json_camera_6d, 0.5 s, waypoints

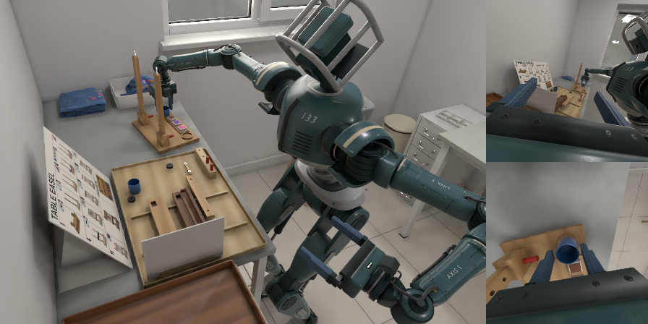R -358 -244 1617, -6 79 61, 80 -33 51, 50. L 165 159 750, -72 -55 42, 68 -42 61, 110. Base. Camera 876, 6 -79 -61
{"right": {"position": [-0.358, -0.244, 1.617], "rotation": [-0.599, -0.520, 0.609, 0.798, -0.326, 0.507], "gripper": 0.050}, "left": {"position": [0.165, 0.159, 0.750], "rotation": [0.160, -0.722, -0.673, 0.676, -0.417, 0.607], "gripper": 0.110}, "base": [0.000, 0.000, 0.000]}

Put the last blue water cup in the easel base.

{"right": {"position": [-0.314, -0.250, 1.554], "rotation": [-0.599, -0.519, 0.609, 0.798, -0.326, 0.507], "gripper": 0.050}, "left": {"position": [0.166, 0.160, 0.750], "rotation": [0.160, -0.722, -0.673, 0.676, -0.417, 0.607], "gripper": 0.110}, "base": [0.000, 0.000, 0.000]}
